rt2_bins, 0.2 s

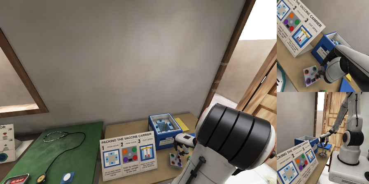R 331 -289 167, 0 1 -100, 97 24 0, 7, tips 21 46 176, 22 85 178, 10 64 89, -15 61 79, -31 60 72. Base. Camera 27 128 900, 84 -26 -47, -30 -96 0

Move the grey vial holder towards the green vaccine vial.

0 127 128 124 128 128 128 255 128 128 128 128 128 128 128 128 128 128 128 128 128 128 128 128 128 128
